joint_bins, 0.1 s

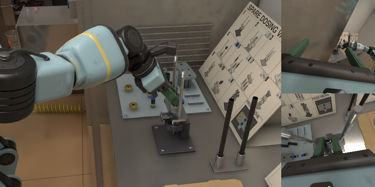R joints 92 71 -85 109 -134 60 63, 559 -419 139, 63 -14 -77, -22 -98 1, 23. L joints 64 117 -4 142 -40 17 1, 332 211 547, 70 -70 -14, -70 -71 7, 110. Torso joints 467. Base. Camera 210 -1063 646, 30 77 -56, 93 -35 2

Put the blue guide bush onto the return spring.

128 132 129 135 128 131 130 52 128 128 128 128 128 128 128 255 128 128 128 128
